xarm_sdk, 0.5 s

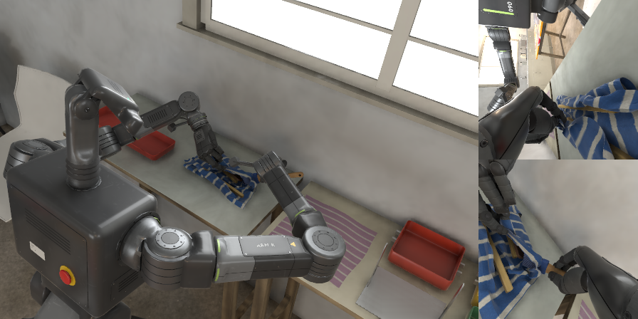R 595 -144 831, 17 4 -98, 90 40 17, 0, tips 28 47 122, 26 59 127, 7 53 126, -10 43 56, -22 42 51. L 558 14 835, 34 -58 -74, 87 50 0, 0, tips 4 -49 121, 21 -40 122, 8 -58 131, -10 -43 56, -22 -41 51. Base. Camera -319 -608 1757, 65 41 -64, 58 -81 7
right.set_servo_cartesian([595.4, -144.3, 831.2, 170.0, 1.6, 113.5])
right.set_gripper_position(0)
right.move_thumb(27.6, 47.1, 121.7)
right.move_index(26.3, 58.9, 127.2)
right.move_middle(7.0, 53.5, 125.8)
right.move_ring(-9.9, 43.0, 56.3)
right.move_little(-22.0, 42.1, 51.2)
left.set_servo_cartesian([557.8, 13.5, 834.9, -179.9, 42.2, 120.0])
left.set_gripper_position(0)
left.move_thumb(4.3, -48.6, 121.4)
left.move_index(21.3, -40.3, 121.8)
left.move_middle(7.9, -57.6, 130.7)
left.move_ring(-9.8, -42.6, 56.3)
left.move_little(-21.7, -41.4, 51.1)
base.move(0.0, 0.0, 0.0)

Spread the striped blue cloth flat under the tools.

right.set_servo_cartesian([599.9, -156.3, 830.2, 170.1, 2.4, 111.9])
right.move_thumb(20.9, 77.8, 102.5)
right.move_index(18.4, 32.7, 115.4)
right.move_middle(4.6, 33.6, 113.5)
right.move_ring(-10.0, 43.0, 56.8)
right.move_little(-20.9, 41.5, 51.3)
left.set_servo_cartesian([556.4, 22.3, 834.7, -180.0, 41.7, 120.0])
left.move_thumb(20.2, -83.3, 100.0)
left.move_index(16.3, -29.2, 114.7)
left.move_middle(3.1, -26.9, 111.3)
left.move_ring(-10.0, -42.4, 56.2)
left.move_little(-21.1, -40.7, 51.6)
base.move(0.0, -0.1, 0.0)
